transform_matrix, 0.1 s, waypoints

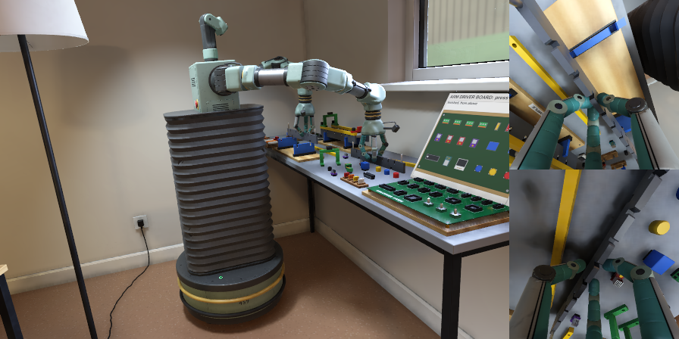R 555 -437 760, 0 0 -100, -100 0 0, 30, tips 0 -23 146, 20 11 146, -20 11 146. L 421 -79 829, -4 9 -100, -100 -1 4, 3, tips 0 13 145, 5 -5 143, -6 -5 143. Base. Camera -242 -1632 1093, 24 94 -24, 96 -27 -10
right matrix: -0.004 -1.000 0.004 0.555 -1.000 0.004 -0.001 -0.437 0.001 -0.004 -1.000 0.760; gripper: 0.030; thumb: 0.000 -0.023 0.146; index: 0.020 0.011 0.146; middle: -0.020 0.011 0.146
left matrix: 0.003 -0.999 -0.036 0.421 -0.996 -0.006 0.087 -0.079 -0.087 0.036 -0.996 0.829; gripper: 0.003; thumb: 0.000 0.013 0.145; index: 0.005 -0.005 0.143; middle: -0.006 -0.005 0.143
base: 0.000 0.000 0.000

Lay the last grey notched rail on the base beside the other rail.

right matrix: -0.006 -1.000 0.006 0.554 -1.000 0.006 -0.001 -0.438 0.001 -0.006 -1.000 0.760; index: 0.020 0.011 0.147; middle: -0.020 0.011 0.147
left matrix: 0.002 -0.999 -0.037 0.420 -0.996 -0.005 0.083 -0.079 -0.084 0.037 -0.996 0.815; gripper: 0.002; thumb: 0.000 -0.004 0.136; index: -0.011 0.006 0.131; middle: 0.010 0.005 0.131
